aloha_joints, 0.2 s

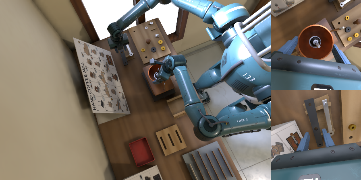R joints 93 57 -111 69 -81 73 -75, 521 -445 66, 0 0 -100, -100 9 0, 40. L joints 96 -6 -94 92 -102 72 -124, 391 -178 174, 26 -27 -93, -71 -71 0, 103. Torso joints 379. Base. Camera 576 215 1241, -3 -31 -95, -93 37 -9
[1.684, -0.104, -1.634, 1.601, -1.774, 1.263, -2.167, 0.94, 1.626, 0.997, -1.942, 1.207, -1.418, 1.280, -1.304, 0.36, 0.379, 0.000, 0.000, 0.000]

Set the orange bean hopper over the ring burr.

[1.684, -0.102, -1.634, 1.601, -1.774, 1.262, -2.169, 1.00, 1.626, 0.997, -1.942, 1.207, -1.418, 1.280, -1.304, 0.36, 0.379, 0.000, 0.000, 0.000]
